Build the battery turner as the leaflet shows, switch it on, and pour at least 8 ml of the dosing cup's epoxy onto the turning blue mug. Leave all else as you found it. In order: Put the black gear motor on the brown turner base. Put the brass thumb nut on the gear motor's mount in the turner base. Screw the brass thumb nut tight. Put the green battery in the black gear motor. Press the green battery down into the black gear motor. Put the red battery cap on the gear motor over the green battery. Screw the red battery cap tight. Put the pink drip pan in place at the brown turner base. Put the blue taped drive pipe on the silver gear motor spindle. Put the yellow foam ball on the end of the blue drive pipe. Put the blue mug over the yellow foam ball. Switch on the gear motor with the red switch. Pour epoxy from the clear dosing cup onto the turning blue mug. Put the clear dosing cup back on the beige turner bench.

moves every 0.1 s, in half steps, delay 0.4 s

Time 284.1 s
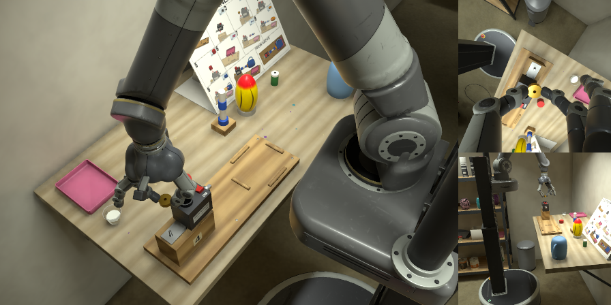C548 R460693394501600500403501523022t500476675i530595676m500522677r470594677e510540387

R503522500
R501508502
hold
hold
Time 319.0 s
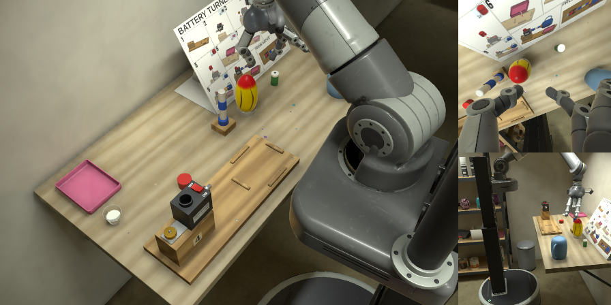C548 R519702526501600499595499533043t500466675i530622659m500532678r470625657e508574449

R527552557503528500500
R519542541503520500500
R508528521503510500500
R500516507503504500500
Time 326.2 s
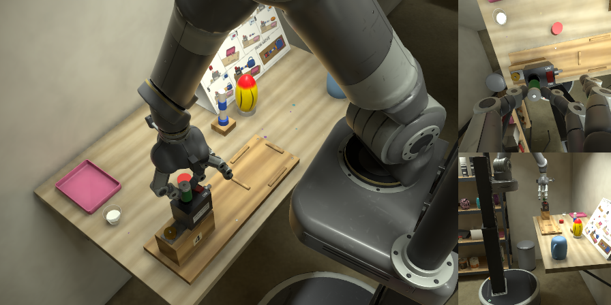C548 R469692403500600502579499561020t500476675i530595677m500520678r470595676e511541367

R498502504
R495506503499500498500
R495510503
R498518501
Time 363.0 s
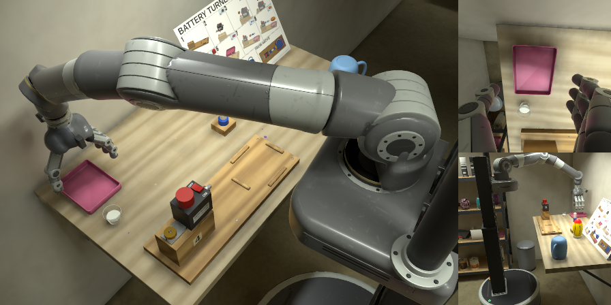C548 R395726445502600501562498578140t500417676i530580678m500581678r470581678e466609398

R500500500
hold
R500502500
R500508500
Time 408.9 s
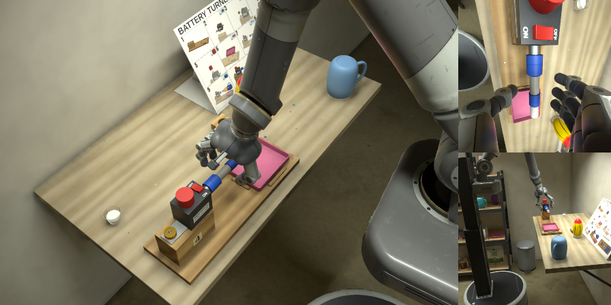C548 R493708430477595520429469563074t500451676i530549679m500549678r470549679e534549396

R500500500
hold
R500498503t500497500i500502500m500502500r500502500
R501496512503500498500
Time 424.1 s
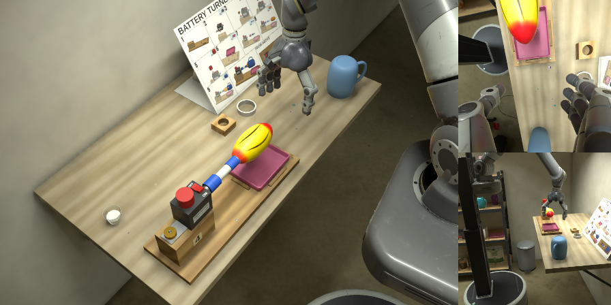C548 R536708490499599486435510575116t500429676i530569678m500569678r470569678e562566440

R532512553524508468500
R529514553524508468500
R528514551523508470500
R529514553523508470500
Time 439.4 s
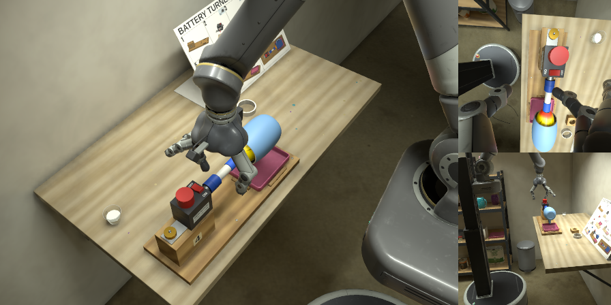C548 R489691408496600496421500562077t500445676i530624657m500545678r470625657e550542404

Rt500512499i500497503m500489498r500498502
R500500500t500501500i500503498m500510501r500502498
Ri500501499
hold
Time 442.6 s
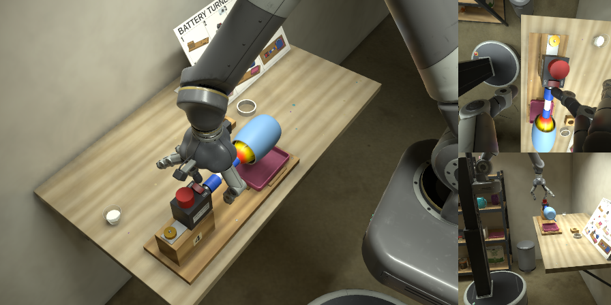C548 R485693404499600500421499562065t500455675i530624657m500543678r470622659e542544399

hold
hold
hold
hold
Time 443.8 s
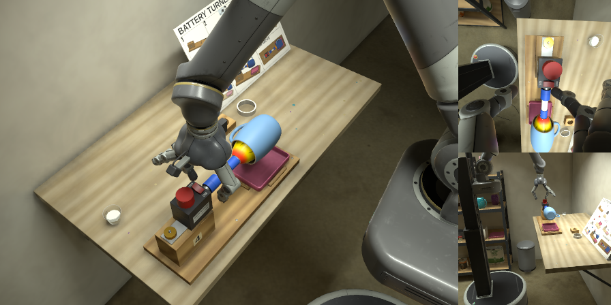C548 R481692405497600499424499565065t500455675i530624657m500543678r470622659e542545399

R403500526491526519500e474536533
R412518525491526519500e472542534
R423540522491526519500e469548532
R437564517491526519500
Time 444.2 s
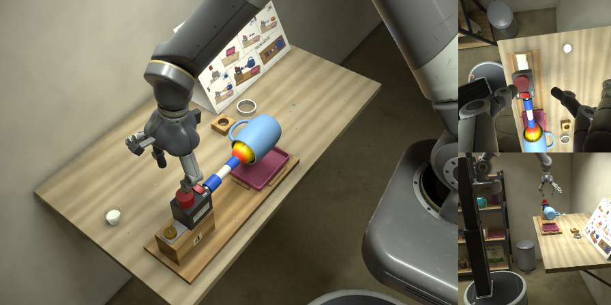C548 R461688410486599494437496577065t500455675i530624657m500543678r470622659e539549403

R448584512491526519500
R455594512492526520500
R459596514494526519500
R460596513493526517500
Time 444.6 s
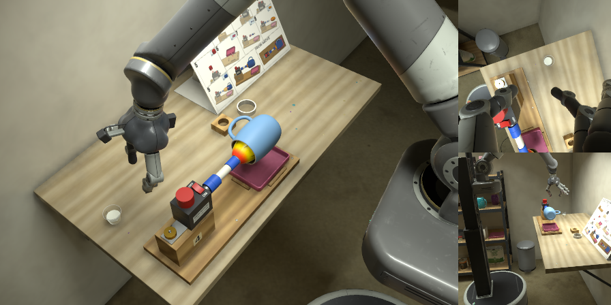C548 R442693415473596491454495589065t500455675i530624657m500543678r470622659e532558410

R461596510493524517500
R467584508493520515500
R475564506496516512500
R486540500
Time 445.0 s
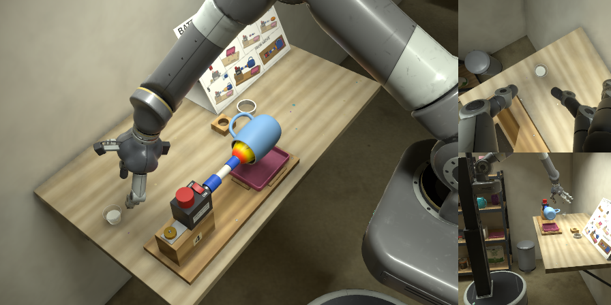C548 R432713418460591492472497596065t500455675i530624657m500543678r470622659e524573417

R493522497
hold
R500502500
hold
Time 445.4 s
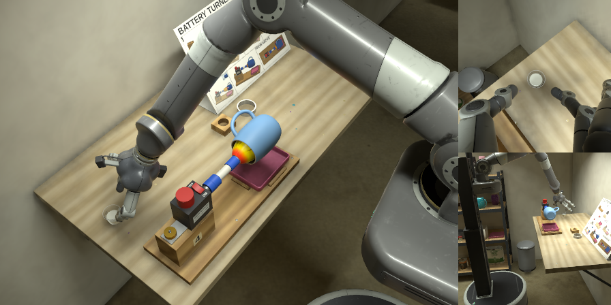C548 R424730420451587494486499599065t500455675i530624657m500543678r470622659e518590422

hold
hold
hold
hold
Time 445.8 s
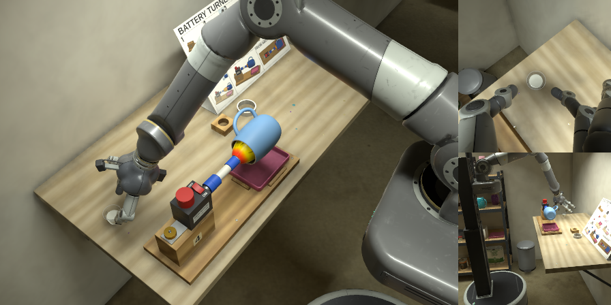C548 R424731420451587494486499599065t500455675i530624657m500543678r470622659e517593422

R498502501498502501500
R497506502
R492516503
R490522502
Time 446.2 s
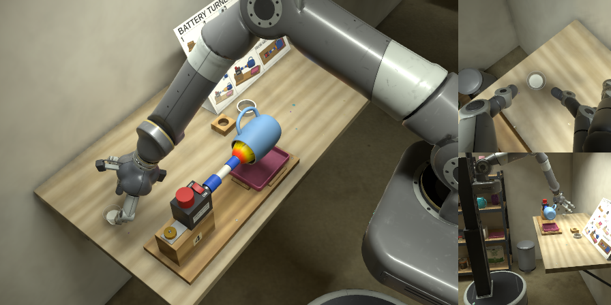C548 R424731420451587494486499599065t500455675i530624657m500543678r470622659e517593422

R483530500
R480536499
R480536499
R483528500t500504501m500496500r500502498
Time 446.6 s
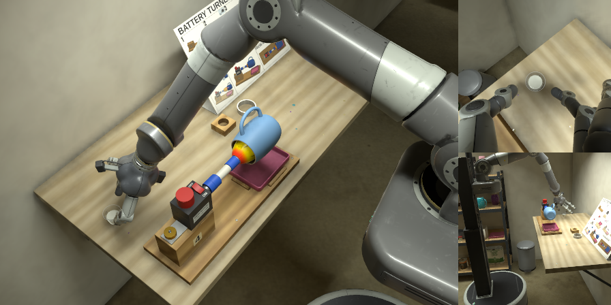C548 R422734420450587494487499599065t500455675i530624657m500543678r470622659e516595422

R489518498t500512501m500488500
R493510497m500488500
Rt500512500m500487500r500503497
Rt500509500
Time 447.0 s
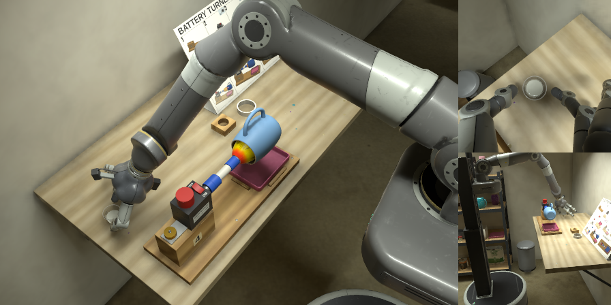C548 R418741420450587494487499599065t500455675i530624657m500543678r470622659e513603422

R500500500t500504499i500498501m500494499r500502498
Rt500506498i500493506m500490497r500499501
Rt500508498i500493506m500487496r500495504
R500496500i500492506r500492506
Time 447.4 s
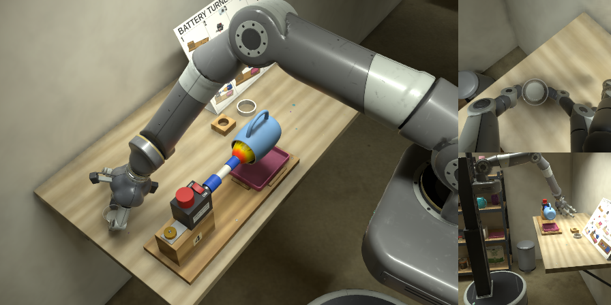C548 R417743420450587494487499599040t500467676i530624657m500530679r470621660e512606421

R500484500t500509498i500492506m500488497r500492506
R500470500t500508498i500492506r500492506
R502466499i500492505r500492505
R502468499i500492505r500494504
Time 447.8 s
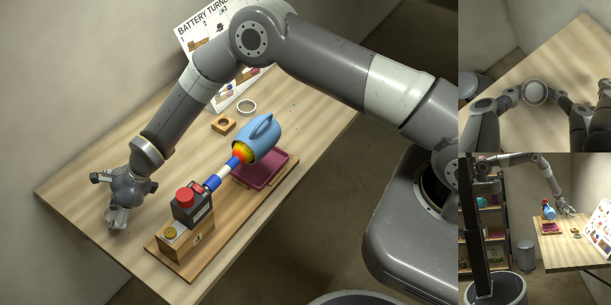C548 R417743420450586494487499599036t500469676i530619662m500528678r470618663e512606421

R500480500i500492505r500498501
Ri500492505r500496502
Ri500492504r500497502
Ri500493503r500496502
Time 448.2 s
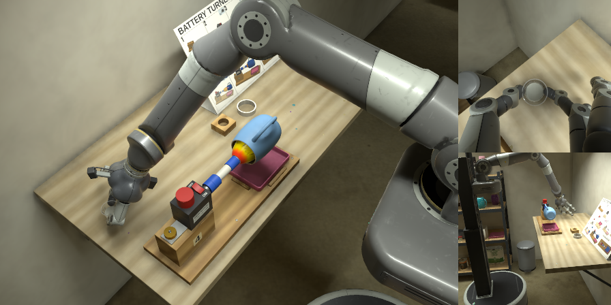C548 R417737419450586494487499599035t500470676i530609669m500528678r470607670e513602420

Ri500495502r500496502
Ri500496502r500498501
Rr500497501
hold
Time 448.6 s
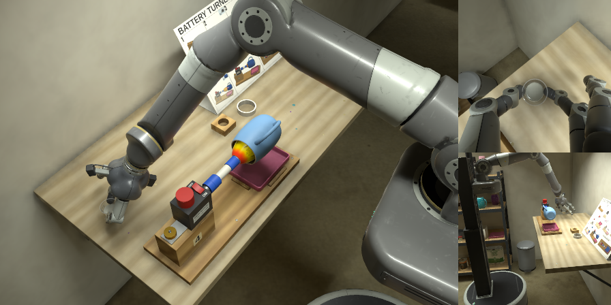C548 R417736419450586494487499599035t500470676i530599674m500528678r470604672e513599420

hold
R503496500497502500500r500497501
R507488503497506500500r500496502
R512476504499512498500
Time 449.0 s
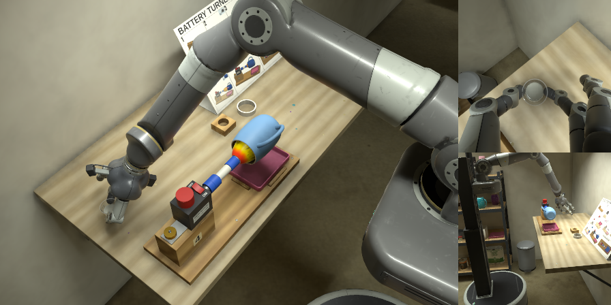C548 R417736419450586494487499599035t500470676i530595676m500528678r470600674e513600420

R518462505499518498500
R525450504499524498500
R530438508498530497500
R534430510498536497500
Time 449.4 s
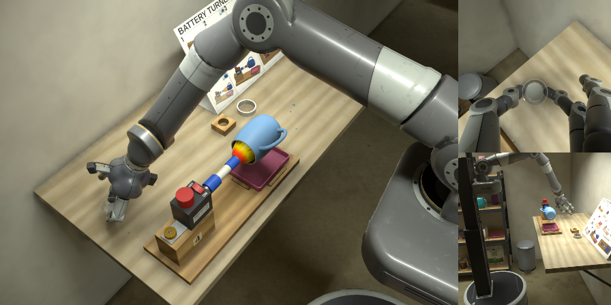C548 R418734420450587495490501600035t500470676i530594677m500528678r470596676e514598420

R535428508498538497500
R535428508497538495500
R534426510497538495500
R534426513498536497500
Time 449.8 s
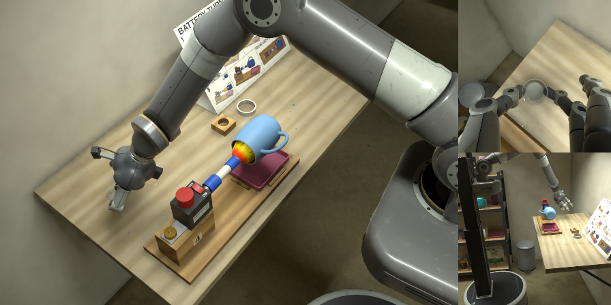C548 R424722422451587503510502599035t500470676i530594677m500528678r470595677e514585413

R534426513498536497500
R534428510497538495500
R532428507497538495500
R533430509498538497500e517464413
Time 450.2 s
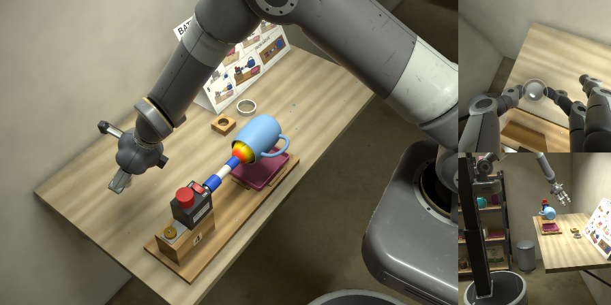C548 R431706424455588514538505592035t500470676i530594677m500528678r470595677e517568398

R538434510497538495500
R546444514497538495500
R551456518498538494500
R560470519498538494500
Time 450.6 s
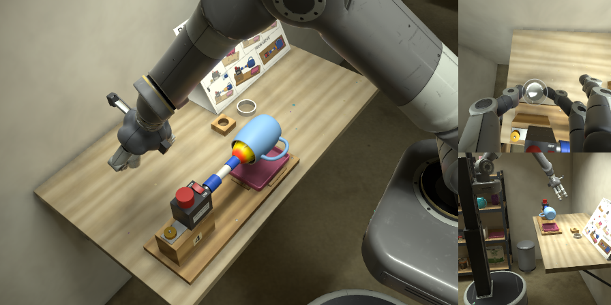C548 R439690426462590523563507578035t500470676i530594677m500528678r470595677e521556379

R566484522498536497500
R572492523498536497500
R576496525497538495500
R576498525497538495500
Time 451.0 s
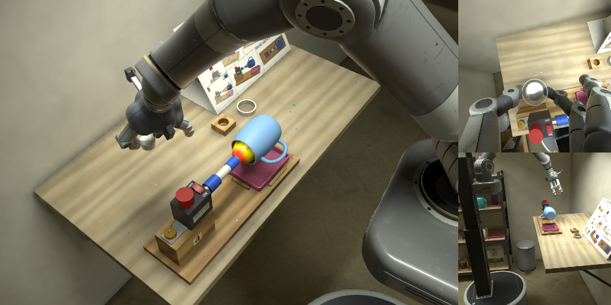C548 R449679430472591530582507556035t500470676i530594677m500528678r470595677e525550365

R577502527497538495500
R575502528497538495500
R574500529497536495500
R575500528498536494500
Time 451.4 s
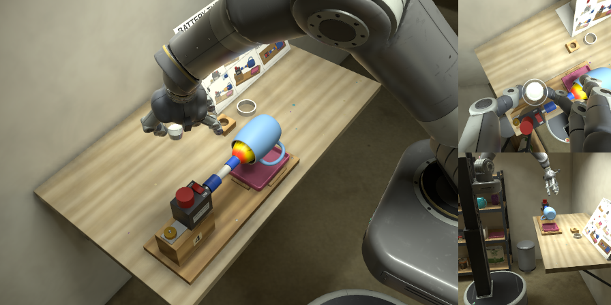C548 R466677435483593533595507531035t500470676i530594677m500528678r470595677e528548358

R575500528498536497500
R574500526498536497500
R573502527497536495500
R567506526497534495500e488510511
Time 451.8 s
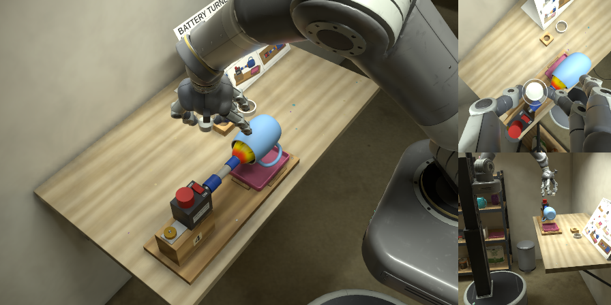C548 R482677441495594534600505503035t500470676i530594677m500528678r470595677e528549355

R558510523498530497500
R544510518498522497500
R532512512499514498500
R518512505499508498500
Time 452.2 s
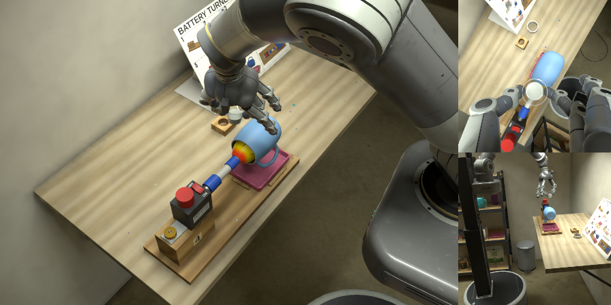C548 R499678447506595532597502476035t500470676i530594677m500528678r470595677e526550355

R508510501
R501506502
hold
hold
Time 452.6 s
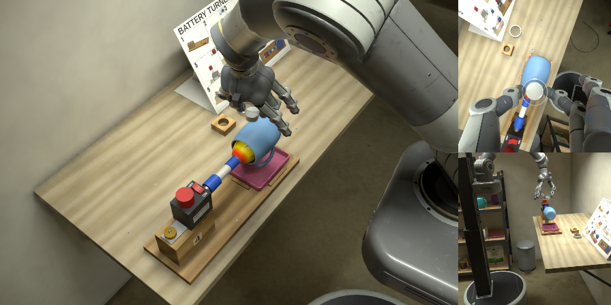C548 R508680451512595529592501461035t500470676i530594677m500528678r470595677e524552358

hold
hold
hold
hold
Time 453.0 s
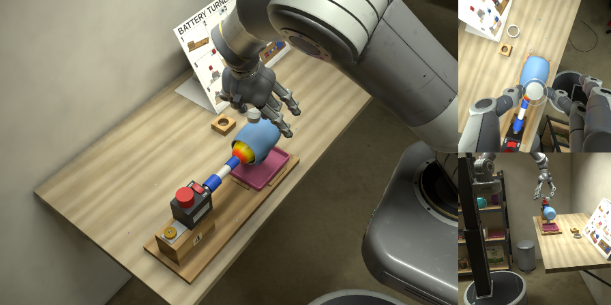C548 R509682451512595528592500461035t500470676i530594677m500528678r470595677e523553359

hold
hold
hold
hold
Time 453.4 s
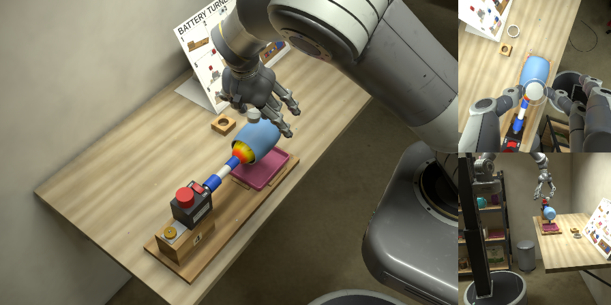C548 R508682451512595528592500461035t500470676i530594677m500528678r470595677e523553359

hold
hold
hold
hold
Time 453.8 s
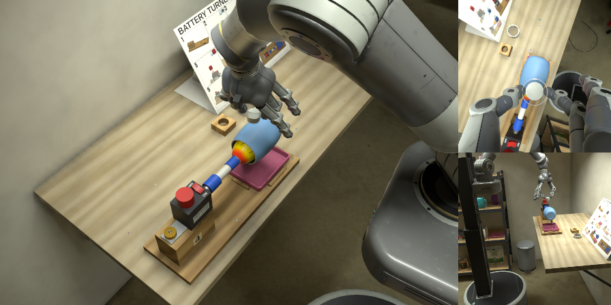C548 R508682451512595528592500461035t500470676i530594677m500528678r470595677e523553359

hold
hold
hold
hold
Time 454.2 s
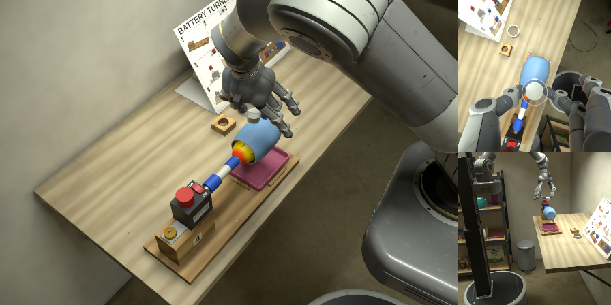C548 R508682451512595528592500461035t500470676i530594677m500528678r470595677e523553359

hold
hold
hold
hold
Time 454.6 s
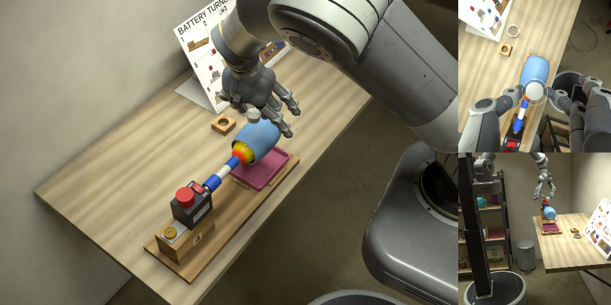C548 R508682451512595528592500461035t500470676i530594677m500528678r470595677e523553359

hold
hold
hold
hold
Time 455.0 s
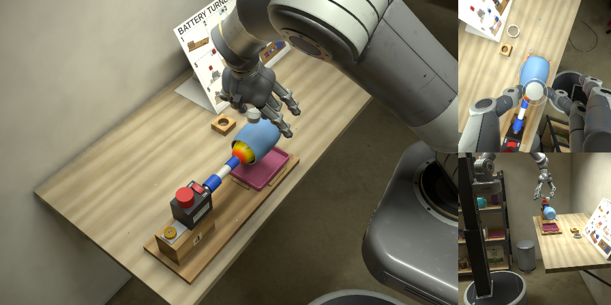C548 R508682451512595528592500461035t500470676i530594677m500528678r470595677e523553359

hold
hold
hold
hold
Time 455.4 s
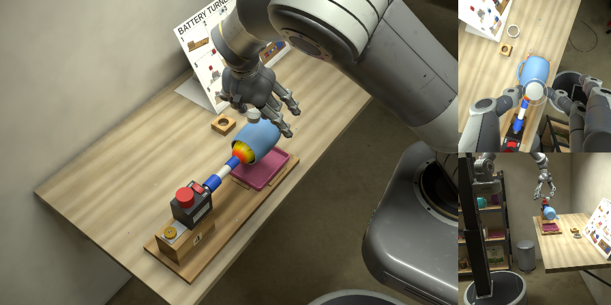C548 R508682451512595528592500461035t500470676i530594677m500528678r470595677e523553359

hold
hold
hold
hold
